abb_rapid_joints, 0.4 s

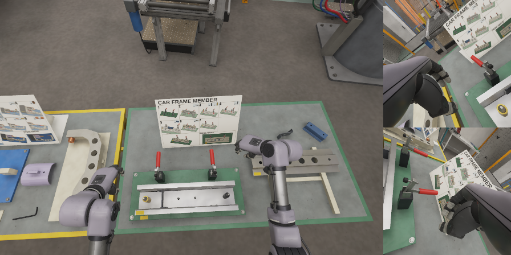R joints 6 7 100 36 -82 -49, 471 -224 212, 0 0 -100, 61 79 0, 14, tips 15 32 125, 22 61 126, 5 62 125, -11 40 66, -27 38 59. L joints -24 4 132 2 -71 3, 341 282 262, 0 0 -100, -100 0 0, 44, tips 15 -17 124, 23 -76 125, 5 -76 125, -11 -40 66, -27 -37 59. Torso joints 713. Base. Head 0 64. Camera 222 0 985, 44 0 -90, 0 -100 0
T_ROB_R: MoveAbsJ [5.8,7.3,100.4,36.0,-81.9,-49.0], vmax, fine, tool0;
T_ROB_R: g_MoveTo 14.2;
T_ROB_R: Set_thumb [14.8,32.2,124.6];
T_ROB_R: Set_index [21.7,61.2,125.8];
T_ROB_R: Set_middle [5.0,61.7,125.5];
T_ROB_R: Set_ring [-11.3,39.9,65.6];
T_ROB_R: Set_little [-27.1,37.8,59.2];
T_ROB_L: MoveAbsJ [-23.5,4.1,131.6,2.4,-70.9,2.8], vmax, fine, tool0;
T_ROB_L: g_MoveTo 43.7;
T_ROB_L: Set_thumb [14.7,-17.4,124.4];
T_ROB_L: Set_index [23.1,-76.3,125.5];
T_ROB_L: Set_middle [5.0,-75.9,125.0];
T_ROB_L: Set_ring [-11.3,-40.2,65.8];
T_ROB_L: Set_little [-27.0,-37.4,59.4];
Set_torso [713.0];
Set_base [0.0,0.0,0.0];
Set_head [0.0,63.9];

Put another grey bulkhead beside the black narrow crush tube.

T_ROB_R: g_MoveTo 14.7;
T_ROB_R: Set_thumb [14.8,31.5,124.6];
T_ROB_R: Set_index [22.0,61.5,125.9];
T_ROB_R: Set_middle [5.0,60.9,125.5];
T_ROB_R: Set_ring [-11.5,39.9,65.7];
T_ROB_R: Set_little [-27.1,37.8,59.3];
T_ROB_L: MoveAbsJ [-23.5,4.0,131.6,2.4,-70.9,2.8], vmax, fine, tool0;
T_ROB_L: g_MoveTo 43.8;
T_ROB_L: Set_thumb [14.8,-17.1,124.7];
T_ROB_L: Set_middle [5.0,-75.7,124.9];
T_ROB_L: Set_ring [-11.4,-40.2,65.9];
T_ROB_L: Set_little [-27.3,-37.6,59.2];
Set_base [63.5,-110.7,0.0];
Set_head [0.1,64.0];
